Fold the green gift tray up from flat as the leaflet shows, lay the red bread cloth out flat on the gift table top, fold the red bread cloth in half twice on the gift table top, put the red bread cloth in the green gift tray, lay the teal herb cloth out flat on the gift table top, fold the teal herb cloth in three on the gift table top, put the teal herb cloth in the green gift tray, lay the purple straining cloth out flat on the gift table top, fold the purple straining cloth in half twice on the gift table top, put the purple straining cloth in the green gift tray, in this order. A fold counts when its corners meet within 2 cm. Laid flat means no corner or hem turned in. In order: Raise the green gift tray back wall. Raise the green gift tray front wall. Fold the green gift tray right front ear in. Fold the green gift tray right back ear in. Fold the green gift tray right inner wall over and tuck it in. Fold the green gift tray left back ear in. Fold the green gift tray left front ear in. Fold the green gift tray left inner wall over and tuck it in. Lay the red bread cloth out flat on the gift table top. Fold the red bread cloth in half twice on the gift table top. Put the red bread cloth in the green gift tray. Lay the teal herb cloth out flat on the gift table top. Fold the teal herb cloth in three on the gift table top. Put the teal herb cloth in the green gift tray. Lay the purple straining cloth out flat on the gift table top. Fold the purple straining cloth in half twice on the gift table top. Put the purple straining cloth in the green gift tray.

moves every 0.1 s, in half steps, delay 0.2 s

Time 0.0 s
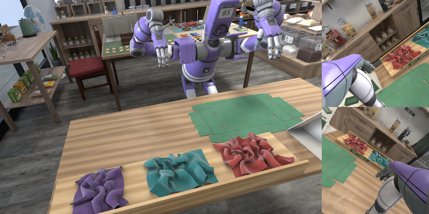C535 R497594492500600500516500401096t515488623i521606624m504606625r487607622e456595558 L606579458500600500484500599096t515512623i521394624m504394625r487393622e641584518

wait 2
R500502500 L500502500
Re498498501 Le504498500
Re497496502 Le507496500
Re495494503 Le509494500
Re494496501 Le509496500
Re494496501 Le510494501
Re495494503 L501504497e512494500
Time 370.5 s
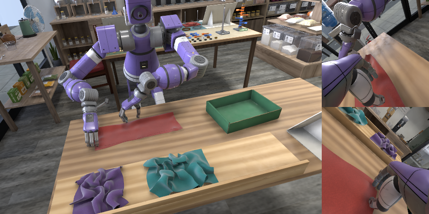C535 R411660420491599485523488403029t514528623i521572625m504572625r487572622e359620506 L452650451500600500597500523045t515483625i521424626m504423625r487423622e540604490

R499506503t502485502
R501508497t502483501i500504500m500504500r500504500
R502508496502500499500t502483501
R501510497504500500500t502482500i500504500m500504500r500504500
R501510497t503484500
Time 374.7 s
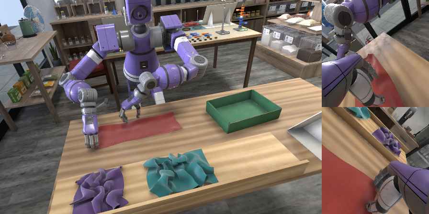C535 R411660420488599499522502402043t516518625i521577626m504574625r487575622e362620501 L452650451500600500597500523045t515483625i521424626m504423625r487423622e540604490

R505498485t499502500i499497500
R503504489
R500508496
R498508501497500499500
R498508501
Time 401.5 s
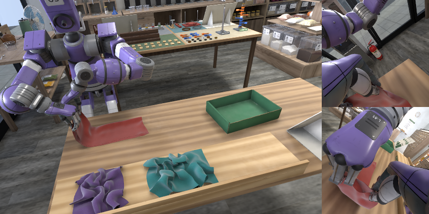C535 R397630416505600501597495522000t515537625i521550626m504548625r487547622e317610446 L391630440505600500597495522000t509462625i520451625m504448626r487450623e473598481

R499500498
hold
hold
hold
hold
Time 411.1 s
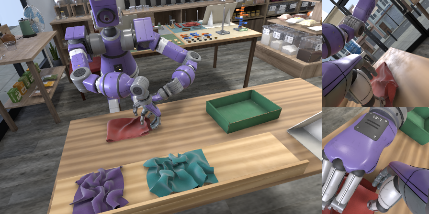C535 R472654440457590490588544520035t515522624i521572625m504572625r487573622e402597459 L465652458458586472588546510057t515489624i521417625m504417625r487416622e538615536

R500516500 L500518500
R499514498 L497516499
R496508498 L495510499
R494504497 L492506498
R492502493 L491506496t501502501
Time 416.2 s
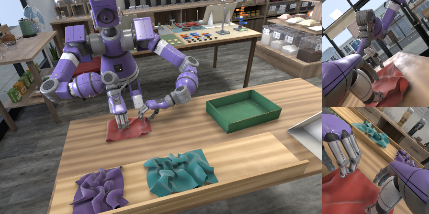C535 R444649440499600501534501406059t515510624i521583626m504584625r487584622e361611461 L470651449446583487581556518029t515475624i521432626m504430625r488431622e533619526

Lt501492498i500506499m500503500
Lt500501500i500499500m500501500
L500502500
L499510498
L499518498t500503501
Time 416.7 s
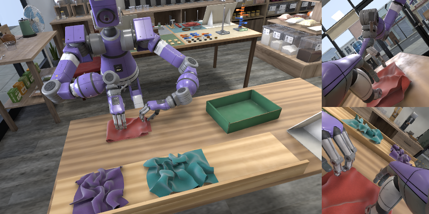C535 R443650440500600500522500402059t515510624i521584626m504584625r487585622e362612461 L471651447444582487580557518018t516468623i521437625m504432625r488432622e533619526

L498522501
L498522501e496502498
L498522501
R500500500 L499520498
L496514498
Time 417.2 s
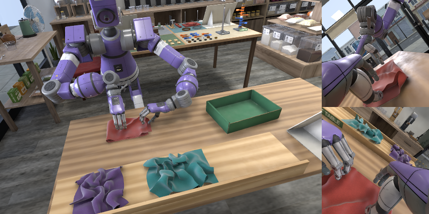C535 R443650440500600500522500402059t515510624i521584626m504584625r487585622e362612461 L470655447444582487580557518026t515474624i521433625m504432625r488432622e531621526

L493504495
L490502494
L489502493
L491500492t499503500
L492500493
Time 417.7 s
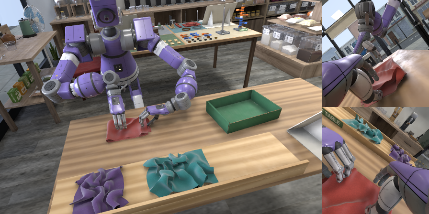C535 R443650440500600500522500402059t515510624i521584626m504584625r487585622e362612461 L469658446444582487580557518024t515472624i521433625m504432625r488432622e530622524

L490500494
L490500494t499503501
L490500494
L490500494501500497500
L491502496504500486500
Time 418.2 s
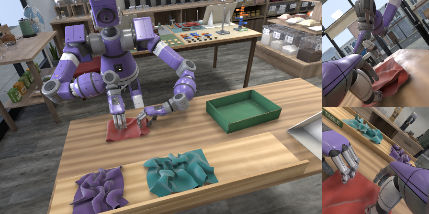C535 R443650440500600500522500402059t515510624i521584626m504584625r487585622e362611461 L467658445444582487580557518026t515474624i521433625m504432625r488432622e529622523

L491504496506500474500
R500500500 L492504498507500468500
L492504498507500468500
L492504498507500468500
L493504500507500468500e504466470
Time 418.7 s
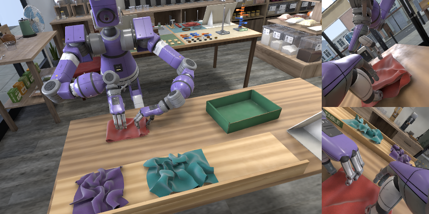C535 R443650440500600500522500402059t515510624i521584626m504584625r487585622e362611461 L465658444458590490588543520025t515473624i521433625m504432625r488432622e530618519

L493506500509500467500
L495506499507500468500t500504500
L496504498504500479500
hold
L500500500
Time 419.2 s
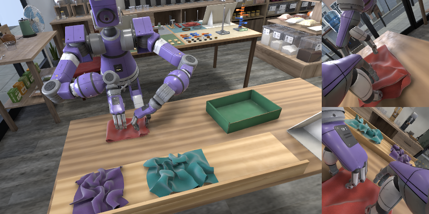C535 R443650440500600500522500402059t515510624i521584626m504584625r487585622e362612461 L464659444484599497596516522025t514473624i521433625m504432625r488432622e530610511

Lt501503501
Lt501502501
Lt501497500i500502500m500501500r500505500
Lt500499500i499500500m500501500r499500500
Lt500499500i500499500m500500501r500499500
Lt500499500i500499500m500499500
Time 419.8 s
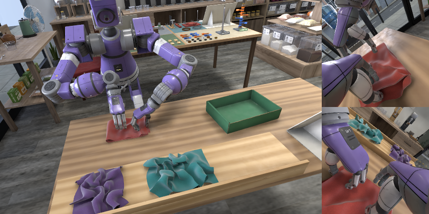C535 R443650440500600500522500402059t515510624i521584626m504584625r487585622e362612461 L464660444490599498597510522026t515475625i521434625m504433625r488434622e530610510

hold
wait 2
L500500500499500503500t501499500
L503500501497500515500
L505498501494500529500
L508500502490500535500
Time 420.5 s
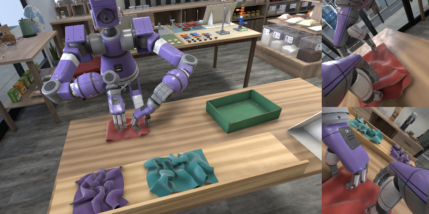C535 R443650440500600500522500402059t515510624i521584626m504584625r487585622e362612461 L464660444490599497597511522026t515474625i521433625m504432625r488432622e530610511

L508500502492500534500
L503502498495500524500t500501500
L495504496
L493504495t499502500
L491504496
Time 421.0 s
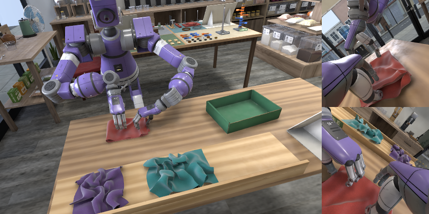C535 R443649440500600500522500402059t515510624i521584626m504584625r487585622e362612461 L464659444465593492591536521025t515472624i521433625m504432625r488432622e530616517

L491504496t499502500
L493504495501500497500t499502500
L494504497503500489500
L492506498504500479500
L493506500504500475500t498503501
